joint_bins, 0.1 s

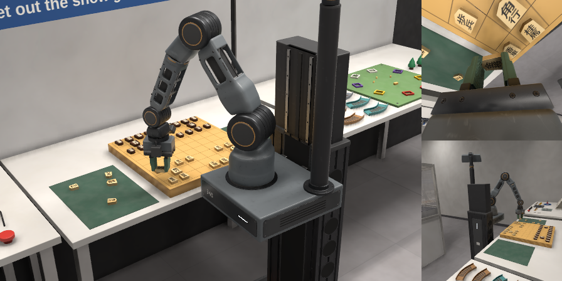R joints 63 24 131 1 25 70, 216 -297 88, 1 0 -100, -73 68 0, 33. Torso joints 495. Base. Camera 946 1176 968, -48 -76 -44, -84 55 -3

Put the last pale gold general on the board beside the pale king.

143 123 137 126 124 138 70 128 128 128 128
